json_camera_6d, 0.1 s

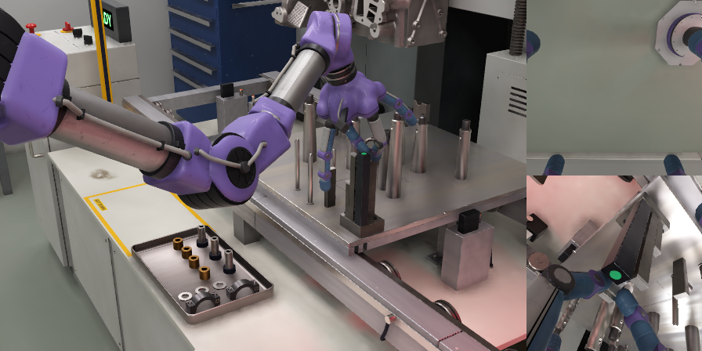R 213 -49 1373, 36 75 55, -51 -34 79, 11, tips 0 -17 178, 116 0 177, 0 14 179, -116 0 177. L -841 -230 1276, 2 91 41, 96 9 -25, 195, tips 0 110 179, 110 0 179, 0 -110 179, -110 0 179. Camera 888, -2 -91 -41
{"right": {"position": [0.213, -0.049, 1.373], "rotation": [-0.781, 0.568, -0.260, -0.508, -0.337, 0.793], "gripper": 0.011, "thumb": [0.000, -0.017, 0.178], "index": [0.116, 0.000, 0.177], "middle": [0.000, 0.014, 0.179], "ring": [-0.116, 0.000, 0.177]}, "left": {"position": [-0.841, -0.230, 1.276], "rotation": [0.263, -0.398, 0.879, 0.964, 0.087, -0.250], "gripper": 0.195, "thumb": [0.000, 0.110, 0.179], "index": [0.110, 0.000, 0.179], "middle": [0.000, -0.110, 0.179], "ring": [-0.110, 0.000, 0.179]}}

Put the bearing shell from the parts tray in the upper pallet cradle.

{"right": {"position": [0.214, -0.048, 1.373], "rotation": [-0.781, 0.568, -0.260, -0.508, -0.336, 0.793], "gripper": 0.000, "thumb": [0.000, -0.015, 0.177], "index": [0.117, 0.000, 0.176], "middle": [0.000, 0.012, 0.178], "ring": [-0.117, 0.000, 0.176]}, "left": {"position": [-0.841, -0.230, 1.276], "rotation": [0.263, -0.398, 0.879, 0.964, 0.088, -0.249], "gripper": 0.195, "thumb": [0.000, 0.110, 0.179], "index": [0.110, 0.000, 0.179], "middle": [0.000, -0.110, 0.179], "ring": [-0.110, 0.000, 0.179]}}
